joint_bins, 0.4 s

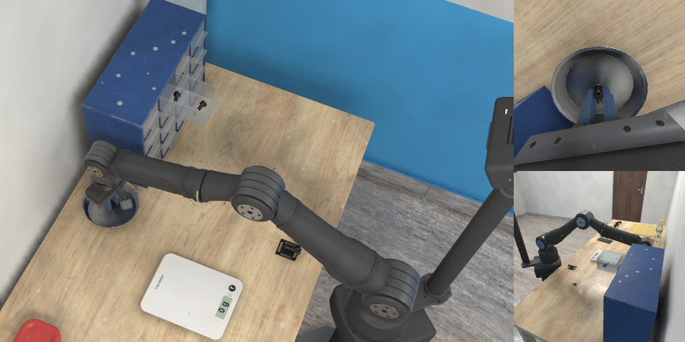R joints 44 63 37 0 80 16, 557 -522 34, -1 0 -100, 87 50 -1, 15. Camera 711 433 1772, -27 -45 -85, -91 40 8

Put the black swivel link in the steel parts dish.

128 128 129 128 127 128 71
